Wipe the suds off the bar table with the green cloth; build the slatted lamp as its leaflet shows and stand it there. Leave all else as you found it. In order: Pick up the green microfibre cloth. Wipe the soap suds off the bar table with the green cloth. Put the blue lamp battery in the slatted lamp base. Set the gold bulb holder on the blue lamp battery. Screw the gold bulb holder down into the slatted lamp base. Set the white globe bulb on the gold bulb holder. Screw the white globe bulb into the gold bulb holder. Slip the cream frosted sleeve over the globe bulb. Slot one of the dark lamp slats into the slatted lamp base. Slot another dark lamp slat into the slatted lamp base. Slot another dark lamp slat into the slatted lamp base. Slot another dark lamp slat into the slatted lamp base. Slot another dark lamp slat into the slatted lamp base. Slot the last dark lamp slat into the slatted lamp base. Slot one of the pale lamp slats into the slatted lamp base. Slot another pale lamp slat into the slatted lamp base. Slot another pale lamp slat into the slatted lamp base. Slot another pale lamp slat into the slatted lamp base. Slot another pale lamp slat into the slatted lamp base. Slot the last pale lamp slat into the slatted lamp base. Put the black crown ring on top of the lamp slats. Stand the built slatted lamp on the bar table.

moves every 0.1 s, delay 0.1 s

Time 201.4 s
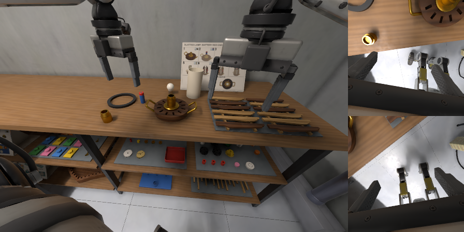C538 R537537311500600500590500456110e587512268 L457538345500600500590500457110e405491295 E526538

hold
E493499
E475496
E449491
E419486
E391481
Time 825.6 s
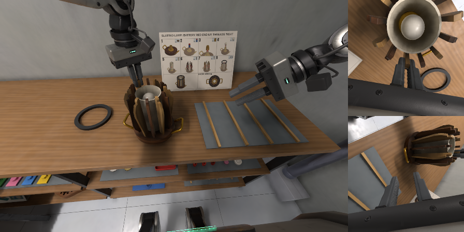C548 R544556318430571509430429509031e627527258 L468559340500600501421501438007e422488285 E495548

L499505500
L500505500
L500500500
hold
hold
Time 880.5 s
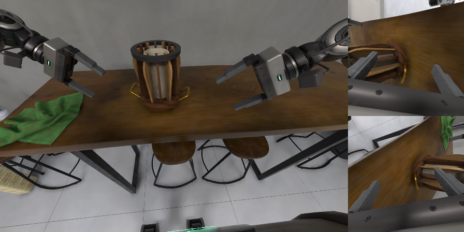C548 R538554319426567509434426508109e626528261 L438554331573567490433574508110e382518266 E495548

hold
hold
hold
hold
hold
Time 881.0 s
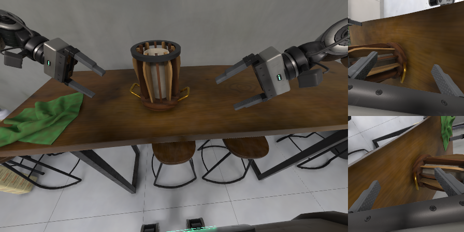C548 R538554319426567509434426508109e626528261 L438554332573567490433574508110e382518266 E495548

hold
hold
hold
hold
hold
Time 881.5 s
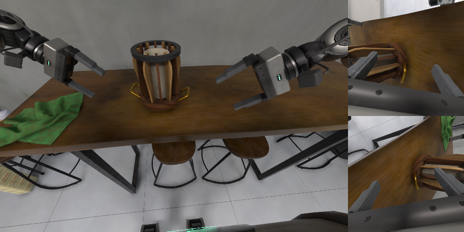C548 R538554319426567509434426508109e626528261 L438554331573567490433574508110e382518266 E495548

done
